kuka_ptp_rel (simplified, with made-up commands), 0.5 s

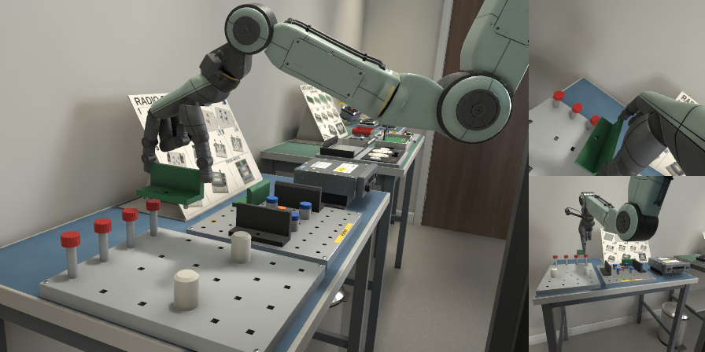R joints 33 11 102 -11 -78 18, 550 -321 985, 2 1 -100, 62 -78 0, 69, tips 20 -3 150, 20 115 151, 8 54 76, -13 52 68. Torso joints 789. Base. Camera 737 384 1157, -44 -87 -24, -90 44 5

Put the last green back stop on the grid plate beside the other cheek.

PTP_REL {A1 -2.01, A2 1.81, A3 -3.64, A4 -19.99, A5 -13.76, A6 36.78}
GRIP(53.1)
